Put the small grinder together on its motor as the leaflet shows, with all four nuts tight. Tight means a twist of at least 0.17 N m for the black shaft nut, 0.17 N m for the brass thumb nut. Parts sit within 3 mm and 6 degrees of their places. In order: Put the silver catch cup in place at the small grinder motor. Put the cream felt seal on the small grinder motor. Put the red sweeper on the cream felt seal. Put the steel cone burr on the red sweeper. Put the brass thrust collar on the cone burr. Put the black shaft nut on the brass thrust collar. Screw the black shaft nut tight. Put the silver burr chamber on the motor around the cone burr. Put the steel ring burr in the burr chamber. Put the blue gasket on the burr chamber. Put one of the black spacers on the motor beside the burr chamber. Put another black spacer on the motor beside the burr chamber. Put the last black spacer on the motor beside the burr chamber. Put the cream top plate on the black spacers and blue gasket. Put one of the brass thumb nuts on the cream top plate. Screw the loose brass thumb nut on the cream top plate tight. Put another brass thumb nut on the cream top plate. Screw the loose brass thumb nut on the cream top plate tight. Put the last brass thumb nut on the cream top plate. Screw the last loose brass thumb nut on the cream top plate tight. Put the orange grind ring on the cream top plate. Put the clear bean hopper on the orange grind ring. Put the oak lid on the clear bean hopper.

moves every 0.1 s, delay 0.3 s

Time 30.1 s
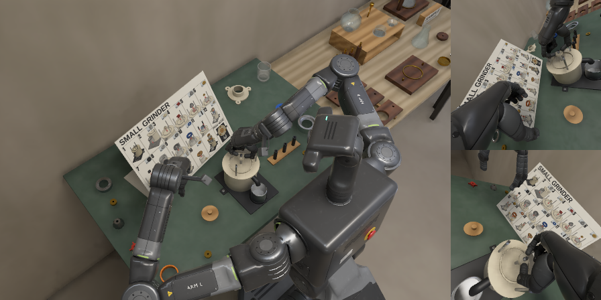C555 R512783441500600497404501528010t518529607i518563608m506544564r490542557l479541552e595732489 L466768408499600501492501400070t515496624i521411626m504411625r488410622l472408608e448750314

R502508500
R502504500
hold
hold
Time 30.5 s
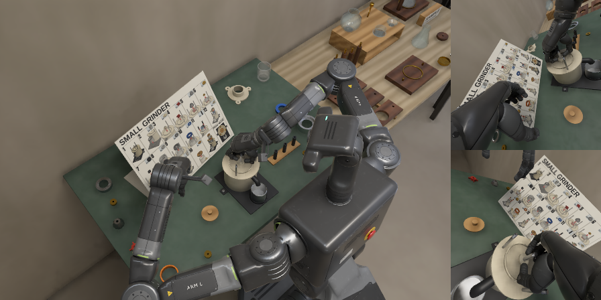C555 R512790441500600497404501528010t518529607i518563608m506544564r490542557l479541552e594736490 L466768408499600501492501400070t515496624i521411626m504411625r488410622l472408608e448750314

hold
Li499499500m500501500
Lt500504500i498495500m500513496r500507499l500502501
Lt500510500i496489500m501534482r500528490l502517502
Lt500514499i495486498m502540463r502547467l506545491
Lt500512499i496490498m502531459r502540452l507551465
